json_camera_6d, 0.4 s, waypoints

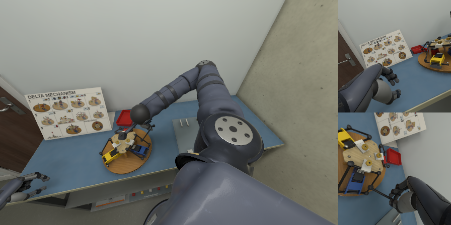R -104 84 609, 38 56 74, -64 -41 65, 2, tips 15 38 125, 24 55 126, 6 56 125, -9 40 61, -20 38 55. L -544 310 488, 27 34 90, 19 90 -40, 16, tips 15 -31 124, 24 -62 125, 6 -63 125, -10 -40 66, -21 -39 59. Base. Head -55 46. Camera 667, 0 -70 -72
{"right": {"position": [-0.104, 0.084, 0.609], "rotation": [-0.665, 0.719, -0.202, -0.642, -0.412, 0.647], "gripper": 0.002, "thumb": [0.015, 0.038, 0.125], "index": [0.024, 0.055, 0.126], "middle": [0.006, 0.056, 0.125], "ring": [-0.009, 0.040, 0.061], "little": [-0.020, 0.038, 0.055]}, "left": {"position": [-0.544, 0.310, 0.488], "rotation": [0.943, -0.282, -0.175, 0.194, 0.896, -0.400], "gripper": 0.016, "thumb": [0.015, -0.031, 0.124], "index": [0.024, -0.062, 0.125], "middle": [0.006, -0.063, 0.125], "ring": [-0.010, -0.040, 0.066], "little": [-0.021, -0.039, 0.059]}, "base": [0.000, 0.000, 0.000], "head": [-0.968, 0.798]}

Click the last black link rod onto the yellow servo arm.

{"right": {"position": [-0.225, 0.121, 0.532], "rotation": [-0.619, 0.780, -0.095, -0.680, -0.471, 0.562], "gripper": 0.000, "thumb": [0.016, 0.046, 0.122], "index": [0.023, 0.051, 0.125], "middle": [0.006, 0.052, 0.124], "ring": [-0.010, 0.040, 0.061], "little": [-0.020, 0.038, 0.055]}, "left": {"position": [-0.544, 0.310, 0.487], "rotation": [0.943, -0.282, -0.177, 0.193, 0.896, -0.399], "gripper": 0.017, "thumb": [0.015, -0.031, 0.125], "index": [0.024, -0.063, 0.125], "middle": [0.006, -0.063, 0.125], "ring": [-0.010, -0.040, 0.066], "little": [-0.021, -0.039, 0.059]}, "base": [0.000, 0.000, 0.000], "head": [-0.967, 0.798]}
